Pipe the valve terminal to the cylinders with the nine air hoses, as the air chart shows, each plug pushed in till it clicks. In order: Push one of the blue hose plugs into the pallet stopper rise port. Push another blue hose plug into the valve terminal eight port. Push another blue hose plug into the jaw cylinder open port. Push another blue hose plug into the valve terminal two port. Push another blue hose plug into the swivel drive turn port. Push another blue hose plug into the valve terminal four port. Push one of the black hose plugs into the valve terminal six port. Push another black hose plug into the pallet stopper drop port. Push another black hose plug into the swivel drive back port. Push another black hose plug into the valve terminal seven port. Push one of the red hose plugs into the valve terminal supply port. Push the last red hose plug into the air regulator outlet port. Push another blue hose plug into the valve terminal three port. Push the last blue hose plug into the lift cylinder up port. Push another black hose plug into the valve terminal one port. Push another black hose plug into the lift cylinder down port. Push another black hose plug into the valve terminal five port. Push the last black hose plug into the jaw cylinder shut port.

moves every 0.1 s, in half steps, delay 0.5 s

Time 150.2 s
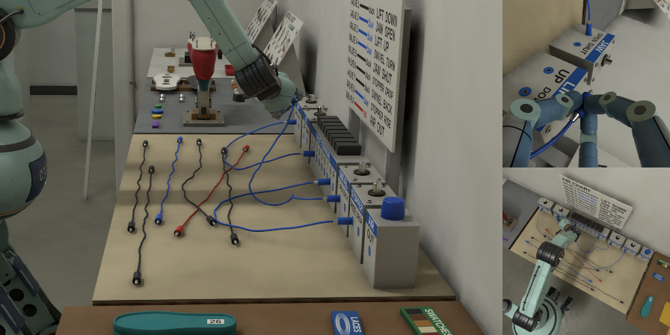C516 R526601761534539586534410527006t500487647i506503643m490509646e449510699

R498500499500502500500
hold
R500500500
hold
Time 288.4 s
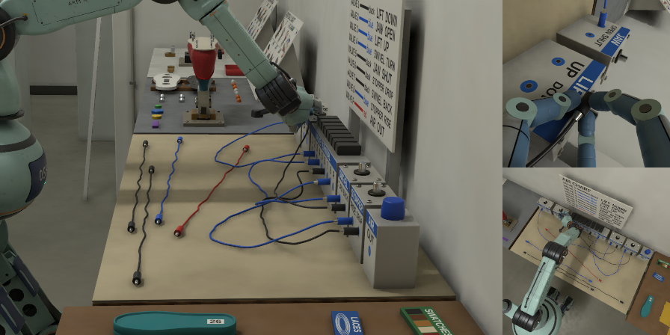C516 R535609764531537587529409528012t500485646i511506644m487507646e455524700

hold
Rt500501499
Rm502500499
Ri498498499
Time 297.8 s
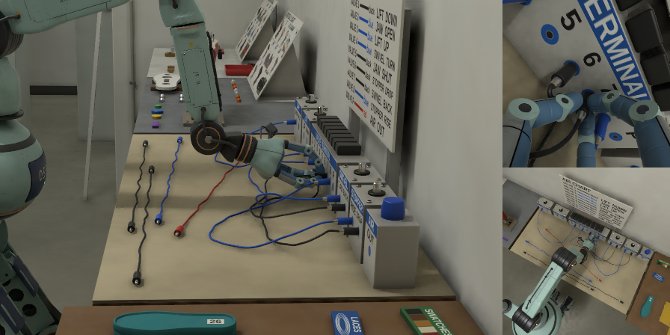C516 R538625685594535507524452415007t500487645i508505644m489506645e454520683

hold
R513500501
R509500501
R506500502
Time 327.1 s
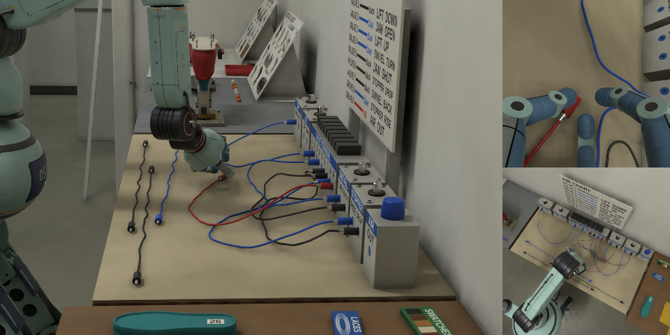C516 R486630715538556573590459485023t500480647i517509646m483510646e448508674

R497510493501498498500
R497512498
R498512499500498500500
R500510500
R500510500
R500510500
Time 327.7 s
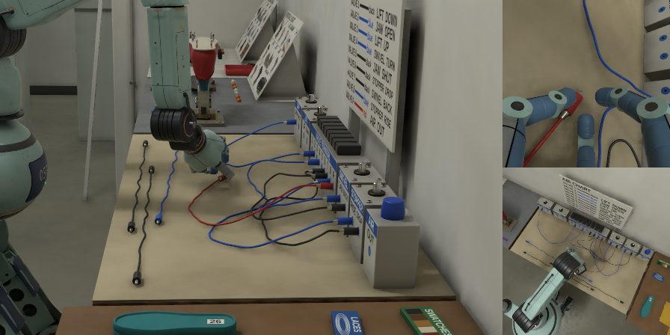C516 R486630714537556574590459486023t500480647i517509646m483510646e449510673

R500508500
R501508498
R501506498500500500500
R503500499
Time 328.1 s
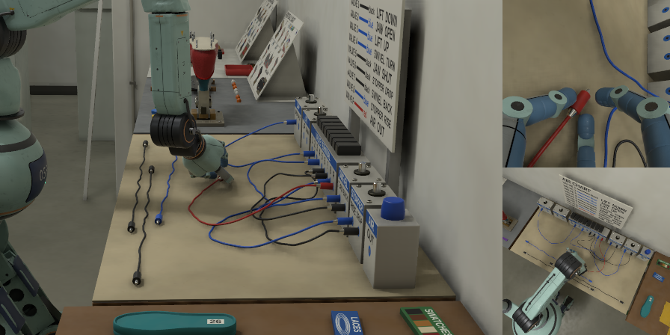C516 R485633713537556574590458487023t500480647i517509646m483510646e450512672

Rt500497502m499499501
R500500500m499499501
Rt500497501
Rt500497501
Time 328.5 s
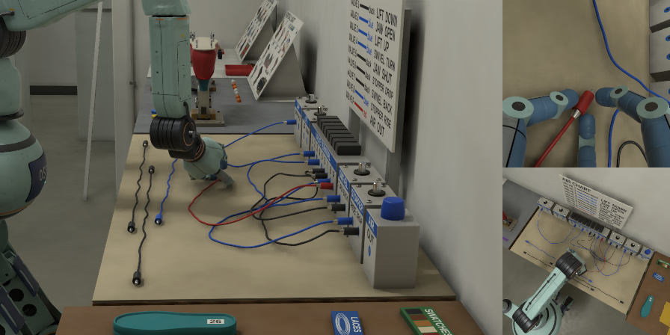C516 R485634713537556574590458487021t500482646i517509646m484511646e450513672

Rt500496501
R500502500t500501500i498499499m502498499
R500506500t500504498i494497497m506496497
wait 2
Rt500501500i498499500
hold
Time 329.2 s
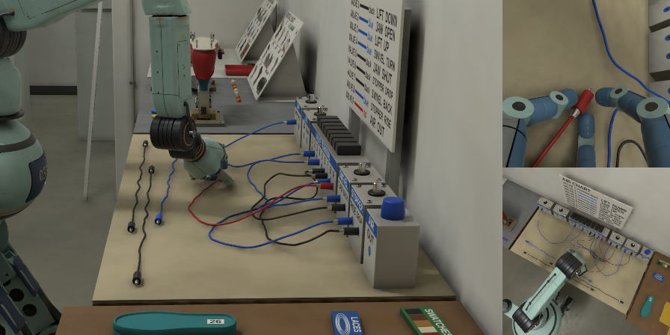C516 R485634713537556574590458487022t500482646i517509646m484510647e450513672

hold
Rt500501500
hold
Rt500502500
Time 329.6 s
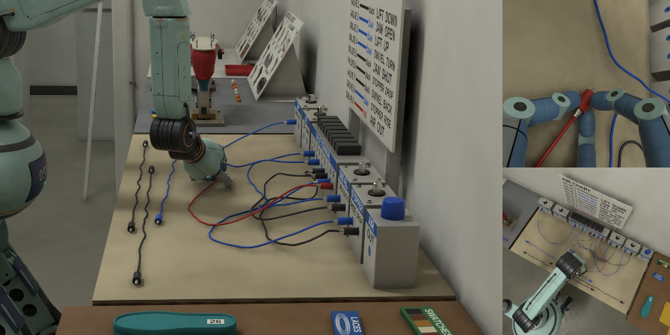C516 R485634713537556575590459487013t500485645i511507644m487508645e450513672

hold
Rt500501500m501498500
R503496499t500499500m500499500
R503494502m499500500
R503496507m500500499
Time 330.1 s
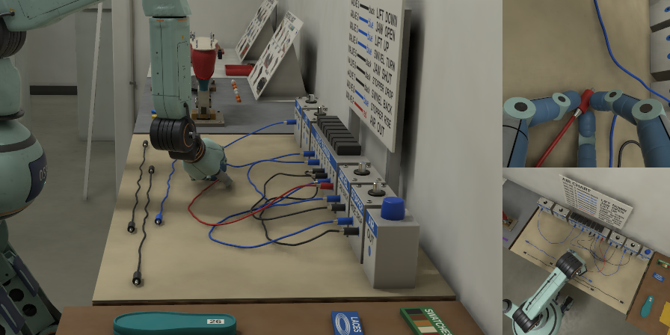C516 R485634713537556575590459487012t500485645i511506644m487508645e450513672

R503500507i501501501m501499500
R502504504t500503499i498499499m504497498
hold
Ri498499499
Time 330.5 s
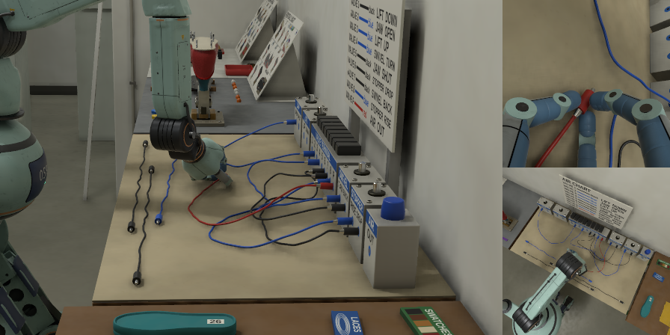C516 R485634713537556574590459487013t500484646i511506644m487509646e450513672

Rm502497499
R501500498
hold
hold
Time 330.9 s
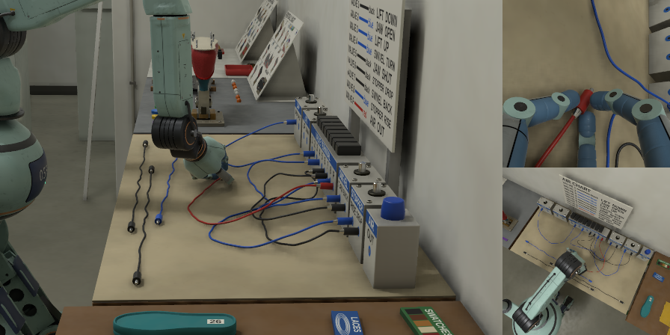C516 R486634714537556574590458487013t500484645i511507645m487508645e450513673

hold
hold
Rt500501499m501499499
Rt500501500m501500500
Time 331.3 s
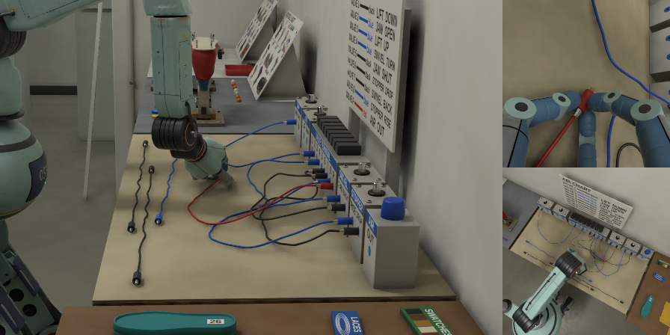C516 R486634714537556574590458487011t500485645i509506644m488508645e450513673

R500498500t500498500i502501500m498501500
R499496502t500497500i503502500m497501500
R501496503
R502498504t500498500i503502501m498501500
R502500504t500498501i504502502m497501501
R502500504t500498501i505503502
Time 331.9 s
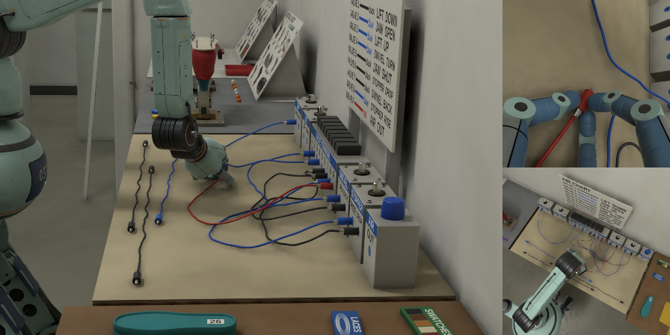C516 R486634714537556574590458487011t500484645i509506644m488509645e450513673

R501500503m497501501
Ri503502502
Ri502501501
hold
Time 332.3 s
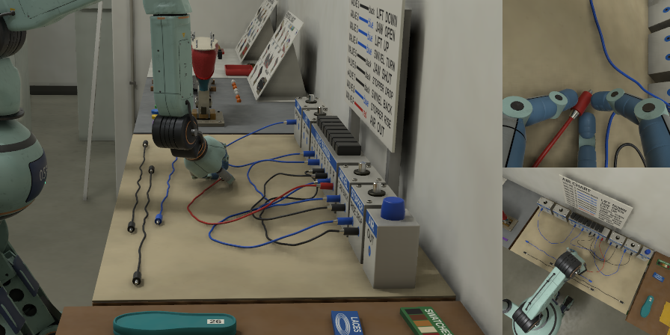C516 R486633715537556574590458487018t500481645i512508644m485510645e450513673

Rt500499500
R502500501
R503502502
R503502499
hold
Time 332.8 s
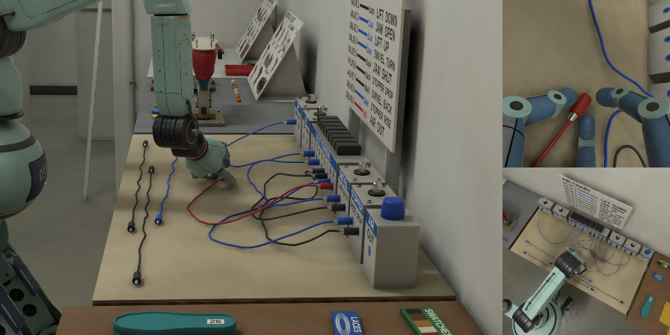C516 R486633715537556574590458487025t500480646i518510647m482511646e450513673

Rt500499501
hold
R502502501
R502506501
hold
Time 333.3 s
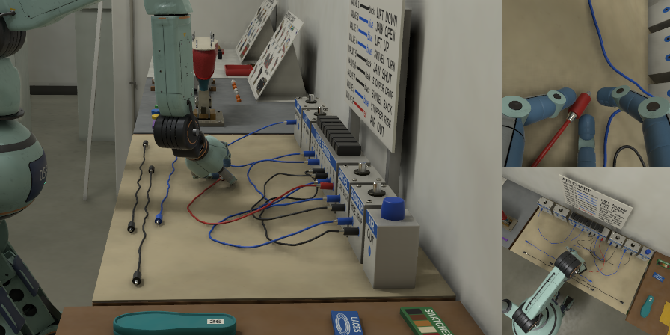C516 R487633715537556574590459487025t500480646i518511647m482511646e450513673

R500500500
Rt500497501
Rt500497501
Rt500497501
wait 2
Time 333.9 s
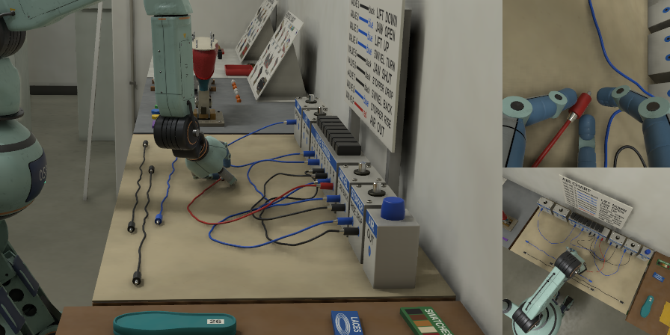C516 R487633715537556575590459487024t500480646i518511647m482511646e450513673

R502504501t500500501i498499500m501499500
Rt500504500i496497500m503498500
hold
Rt500504500i496497500m503498500
Rt500504500i496498500m503498500
R500502500m503498500
Rt500500499m500499500
Rt500502499i496498498m504496498
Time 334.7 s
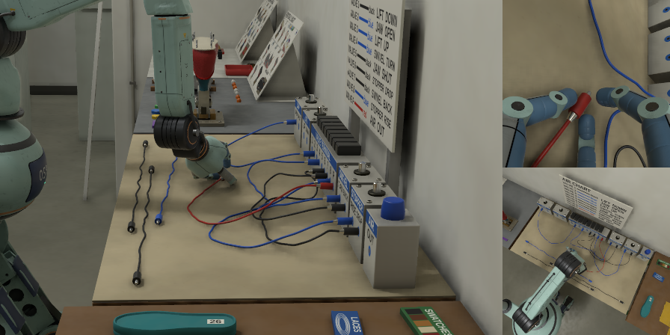C516 R487634715537556574590459487020t500483646i516509647m484510646e450513674

Ri496498497m504496497
Rt500504499i496497498
R500498500
R500492500
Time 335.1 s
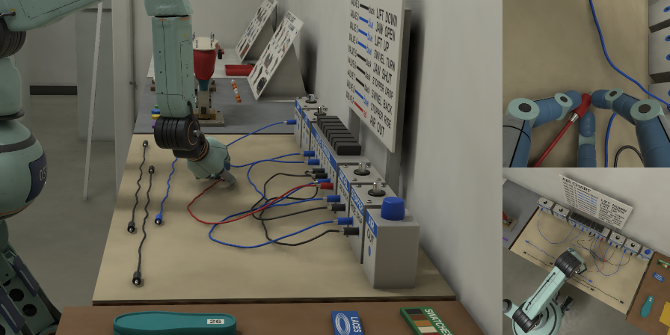C516 R487634715537556574590458487013t500486646i512507647m486509647e450513674

R500482500t500503499i500501500m502496499
R500466500i501501500
R501452498503504499500
R505440489506514499500
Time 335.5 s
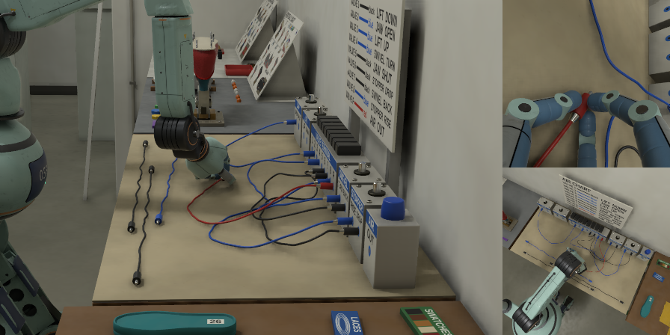C516 R487634715537556574590458487009t500486646i508504644m487509646e450513674

R506434480510524499500
R504440472514530497500
R503452469514532497500
R505462465514532497500
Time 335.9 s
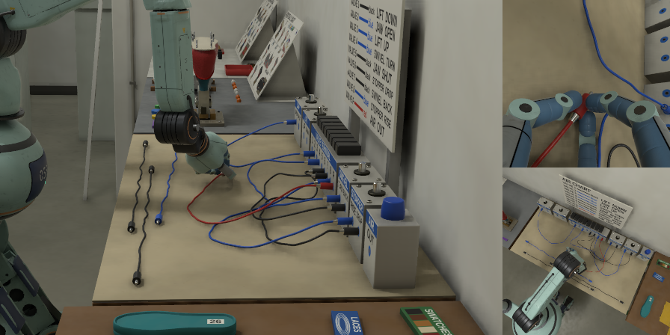C516 R487630715537556574590458487009t500486646i507504644m487509646e448509674

R507472467514532497500
R507480462514532497500
R508484458515532495500
R507486455513532494500
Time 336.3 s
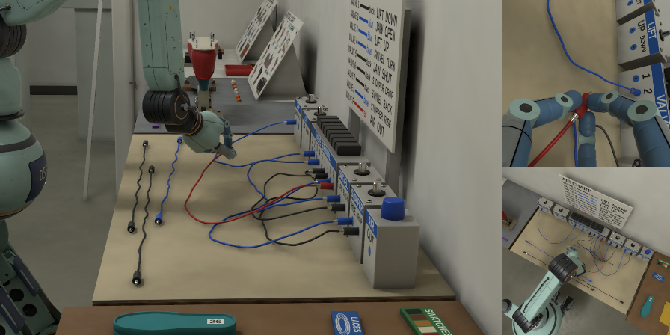C516 R488615710552549570585459466010t500486646i508505644m487509646e441498672

R509486451512534496500
R513486449514534497500
R515488450514532497500
R514490447514532497500
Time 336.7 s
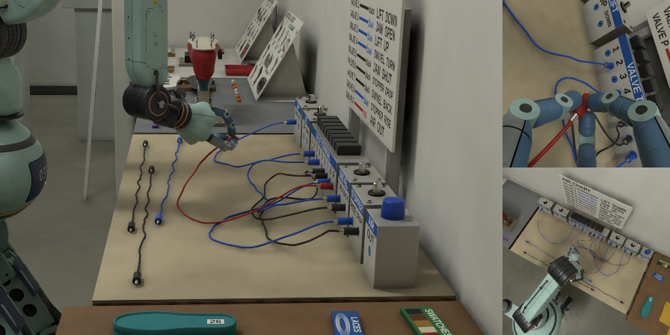C516 R490609703567542561574462445010t500486646i508505644m487509646e440496670

R515492446514532497500
R515492446512532496500
R517494447512534496500
R519498448514534497500
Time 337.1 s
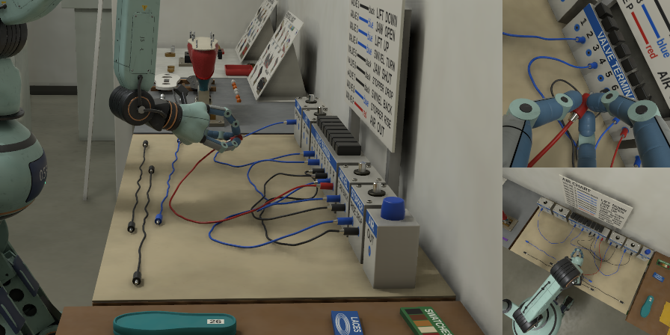C516 R492606692581534547557466425010t500486646i508505644m487509646e440497667

R521500447514534497500
R522498446512534496500t500504498i498499499m504496498
R521496447512532496500
R521494445514532497500
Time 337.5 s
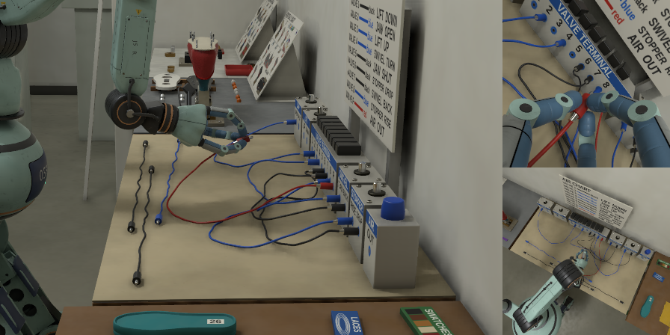C516 R496603678592528527534475409010t500486646i508505644m487509646e440499665

R522490443514534497500m504495498
R523490444513534499500
R525492445513534499500
R529494447514534497500
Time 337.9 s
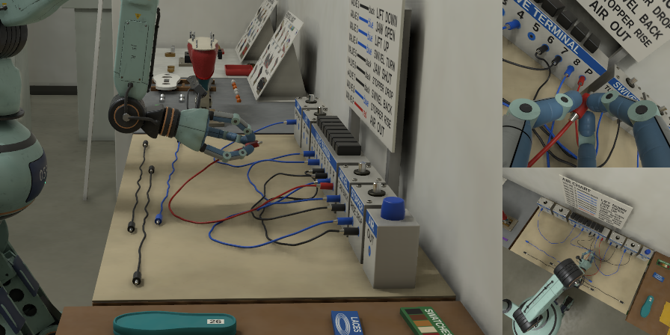C516 R501603665597524506510484402009t500486646i508504644m487509646e442501666

R531494446514534497500
R534494446514534497500
R535492444512534496500
R535494444513534499500
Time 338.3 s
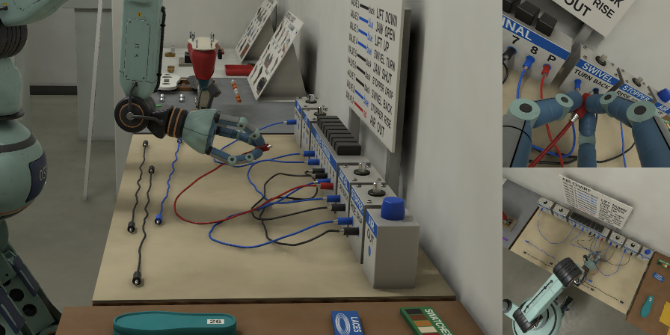C516 R506601652596522484485494401008t500487646i506504644m487509646e442500667

R536498442513532499500
R540498445514532497500
R544498445514534497500
R548496443513532499500
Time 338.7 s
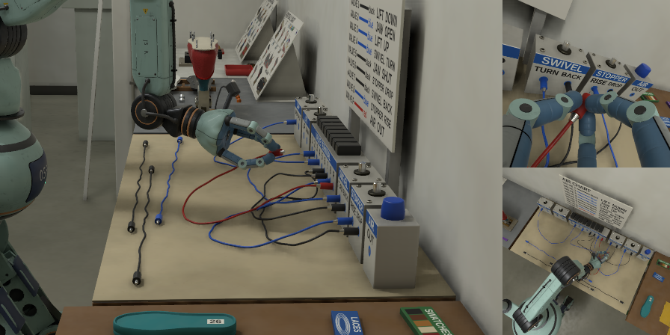C516 R513600639590522463461505408008t500487646i506504644m487509646e442500670

R551498442513532499500
R551500445513532499500
R553504450513532499500
R557508462514532497500
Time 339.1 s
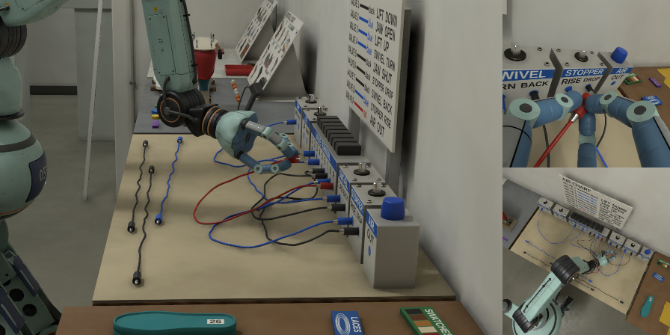C516 R519599627581525447443514419008t500487646i506504644m487509646e443501670

R558514475514532497500
R552522488511528497500
R544526497508522498500
R531522503506514499500
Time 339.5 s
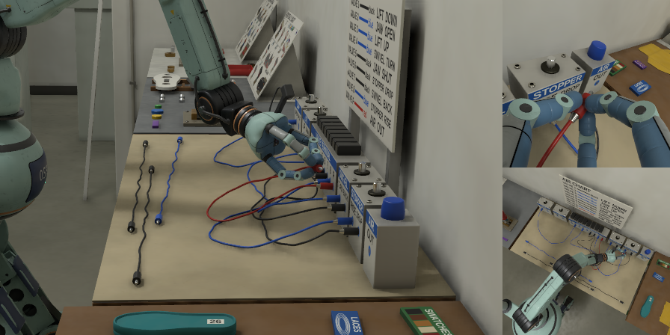C516 R531599612564530429423523440008t500487646i506504644m487509646e447508670

R518518505504508500500t500503499i501500501m503495498
Rt500502499
R502502501
hold
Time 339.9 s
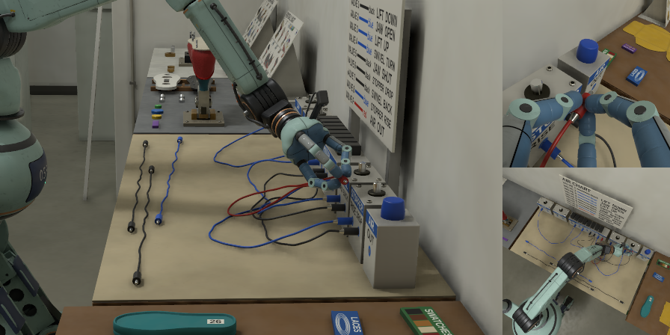C516 R542604607548536420413530462008t500487646i506504644m487509646e453521672

hold
R503504499
R504506500t500502499m502497499
R506506502t500501500m501499500
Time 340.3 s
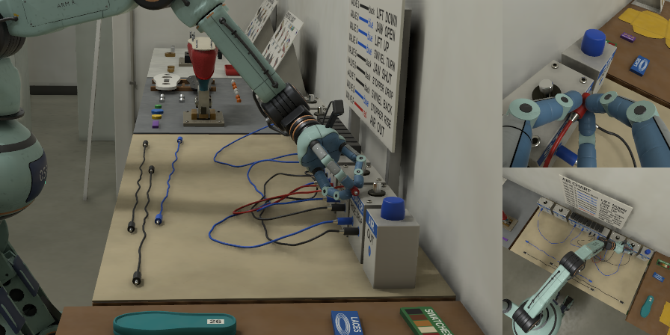C516 R545607607543538418411531467009t500486646i507504644m487508646e455525672

R506504502t500499500i501501500m499501500
R506504502t500498500m498500500
R506506502
R506506502
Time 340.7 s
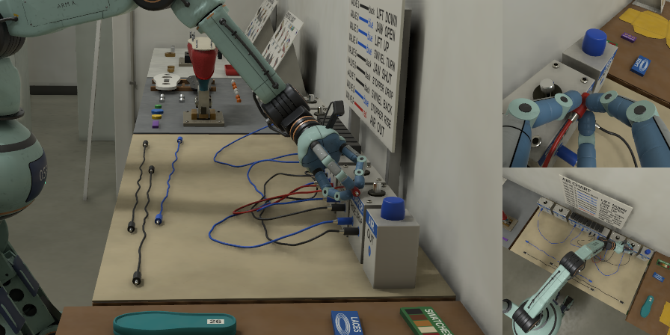C516 R545607608543538418411531467009t500486646i507504645m487508646e455526672

R503506502
hold
R503504499m501499500
Rt500503500i501502501m504497500
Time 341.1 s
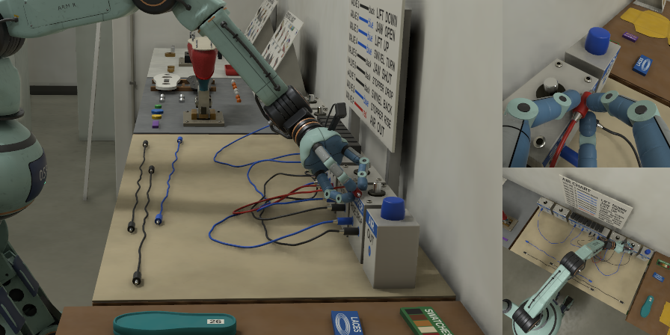C516 R547608608543538418411531467013t500484646i509505645m486509647e455527672

Rt500502499i498500499m503498498
Rt500502499
hold
Rm501499499
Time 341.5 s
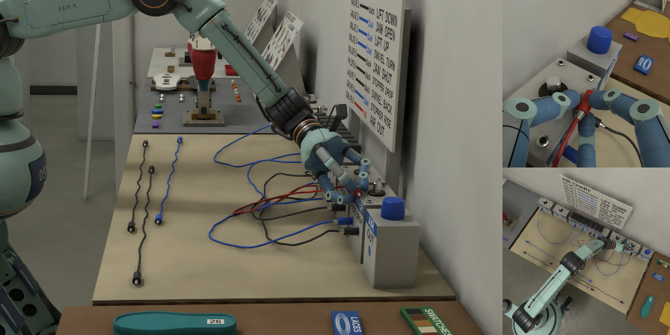C516 R547608608543538418411531467014t500484646i511505645m486509647e456528673

hold
hold
hold
R502504501i499500500m501499500
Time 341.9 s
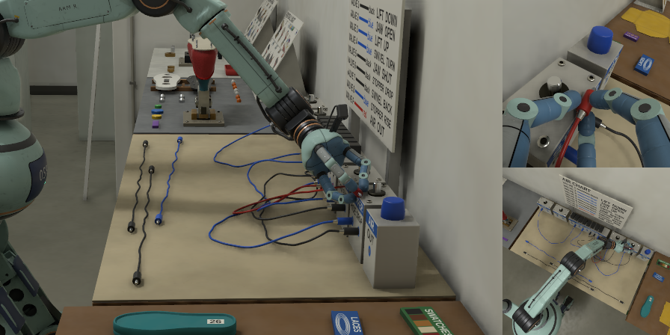C516 R547609608543538418411531467012t500485646i512506645m487508646e456528672

R503504499t500499500i499500500m501500500
Ri500501500m499500500
R501504498i499500500m499500500
Rt500501500
Ri499500500m500499500
Ri497499499m502498500
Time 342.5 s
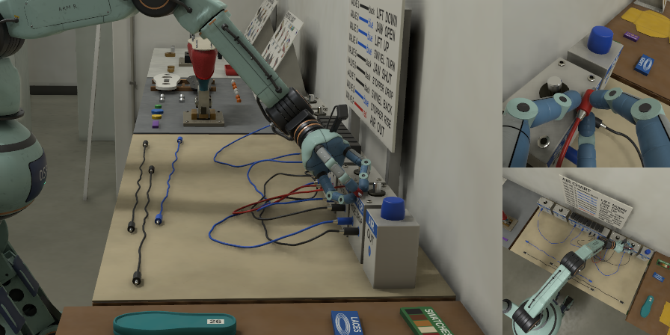C516 R547609608543538418411531467013t500485646i513506646m487508646e456529672

Rt500502499m502498499
Ri496499498
Ri496499499
hold
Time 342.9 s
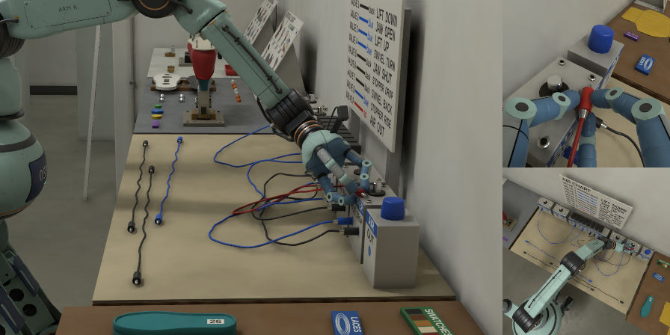C516 R547609608543538418411531467014t500484646i513506646m487509646e456529672

hold
Rt500505498i493496496m504496498
Rt500509496i488493493m510493495
Rt500514493i482489488m516490490
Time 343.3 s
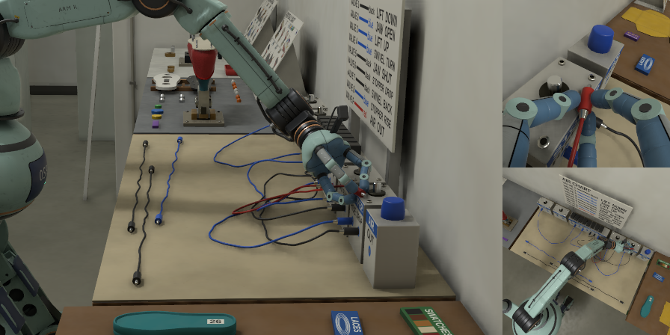C516 R547609608543538418411531467013t500485646i513507646m489508645e456529672

R502502501t500516492i480488487m517489489
Rt500510495i486492492m509492494
Rt500511494i486491491m510491493
Rt500512493i484490489m511490492
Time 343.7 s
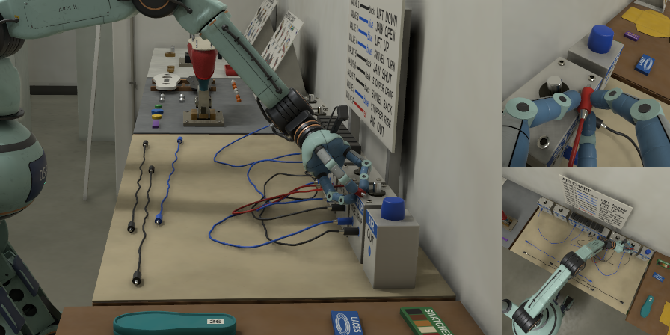C516 R547609608543538418411531467011t500486646i512506646m490508645e456529672

Rt500514493i482489488m513489491
Rt500515492i481488487m514488490
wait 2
Rt500519490i477486483m518486486
R501498498t500520489i476485482m519485485
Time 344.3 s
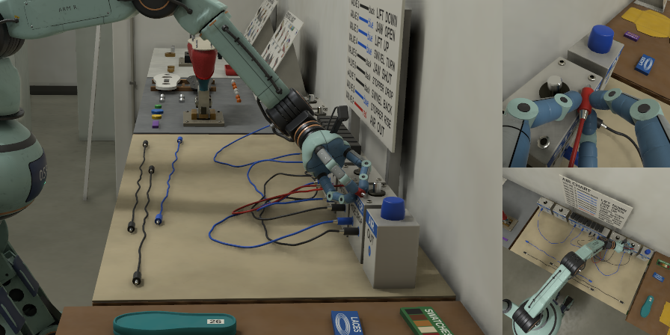C516 R547609608543538418411531467009t500486645i511505645m491507644e456529672

hold
R499498497
R497496498t500514493i482488488m513488491
R494492498t500513493i483489489m512489492
R490494496498498499500i484489489
R485496493497494501500t500514492
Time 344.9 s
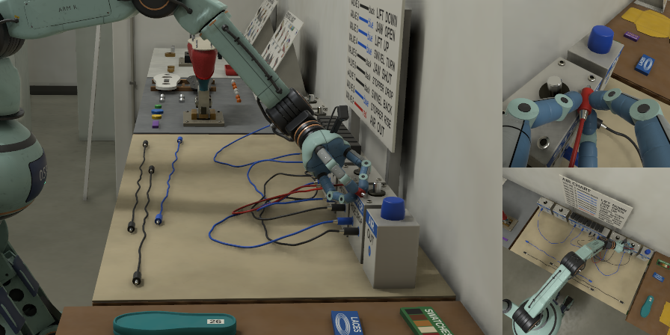C516 R547609608543538418411531467008t500487645i511505645m492507644e456529672

R476492485492488505500
R467486477489484507500
R463488472486478508500
R464494468483474508500
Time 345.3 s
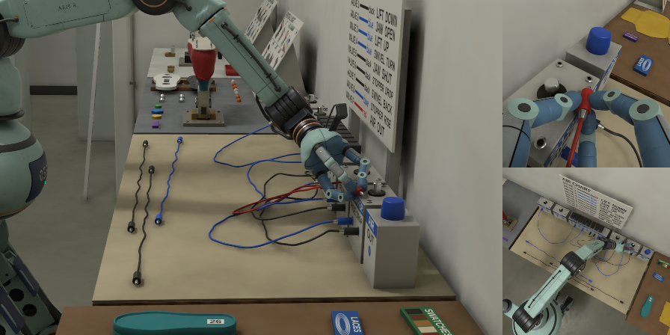C516 R546608607544537418411531466009t500486646i511505645m491506645e455527672

R470500462482472510500
R477504457482472510500
R483510456482474510500
R486514455482472510500i485488489
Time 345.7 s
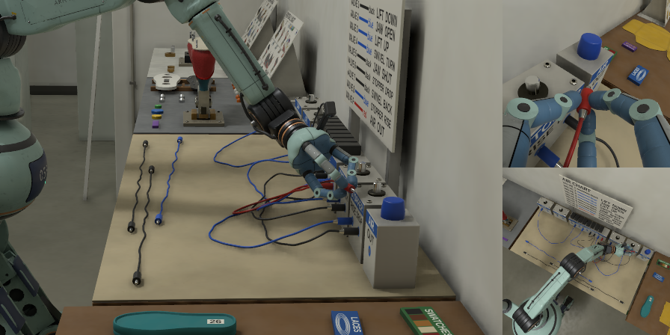C516 R541606604551534421414525456009t500486646i511505645m491506645e453522670

R488516455483472508500
R488516452483472508500t501516492i483487488m513489491
R491518454482472510500t501518490i481486486m515488489
R494516456482472510500t501520488i478485483m518487486
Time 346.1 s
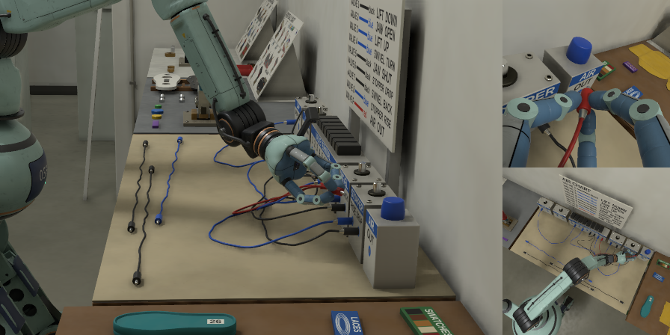C516 R535606596564528428424511436008t500486646i511505645m491506645e449517662

R495518464482472510500t501521487i478484482m519486485
R495516471482470510500t501521487
R498516477483470508500t501521487m518487486
R501516484483472508500
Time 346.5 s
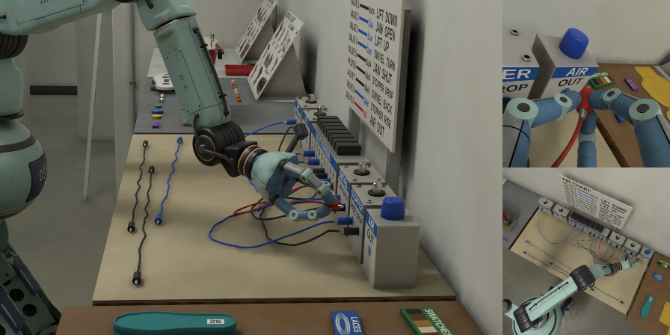C516 R533609586576524439438497421008t500486646i511505645m491506644e446520651

R503518488482472510500
R506518490482472510500t501519490i481485485m515488489
R505520492482472510500t501520488i479485483m516487487
R507520493482472510500t501521488i478484482m518486487
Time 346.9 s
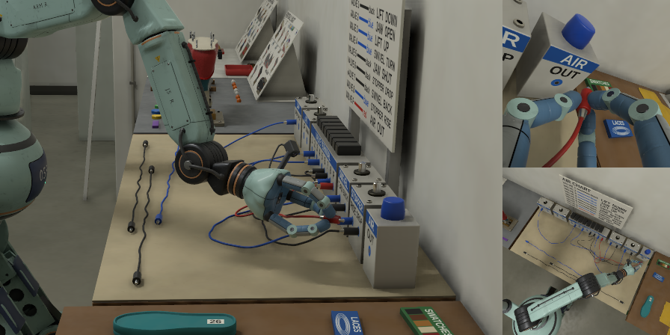C516 R532613579586523454457481412008t500486645i510504645m491506644e443525640

R508524495482470510500t501521487
R510526495483472508500t501519489i480485485m515488489
R517526496486476508500t501521487i478484482m517487487
R523522498489480507500t501519489i481485485m514488490
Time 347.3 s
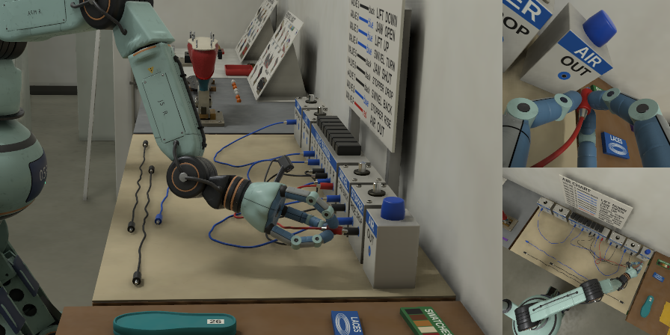C516 R533617577592524471481464409008t500486646i511504645m492506644e439532632

R522514499492488505500t501516491i485488489m509491493
R516508501496494502500t500514493i482492489m514491490
R509504501497496501500
hold
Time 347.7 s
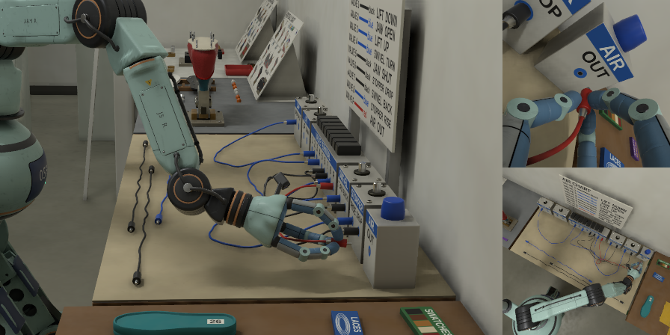C516 R536623576595528487502452412008t500486646i511504645m492506644e437541627

hold
hold
R503500499499498497500
R506498499502494494500
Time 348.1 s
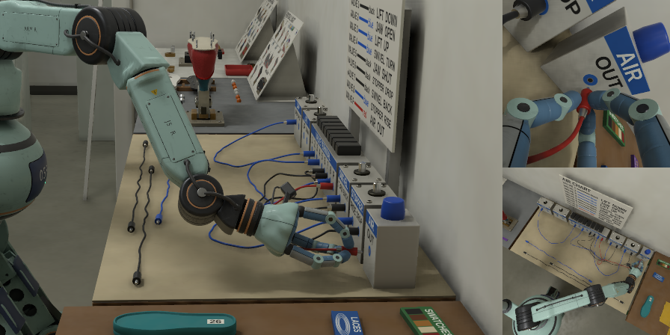C516 R540625576595530492509449415008t500486646i510505645m491506644e437545626

R507498500501492491500
R509500501501492491500
R508502503500494493500
R509500501
R509498501
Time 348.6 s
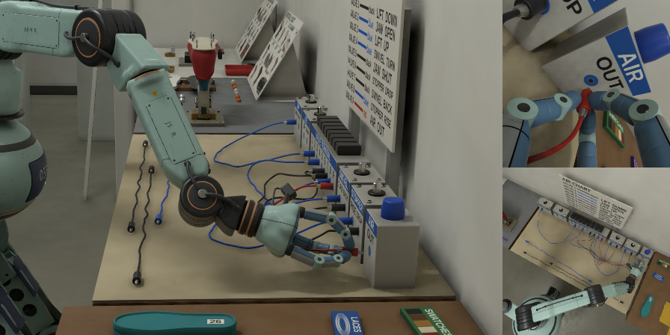C516 R540626576596529493509448415008t500486646i510505645m492506644e437548626

R506498502
R506500502
R507500500t500516492i482490488m515490490
R507500500t500518490i479489485m518488487
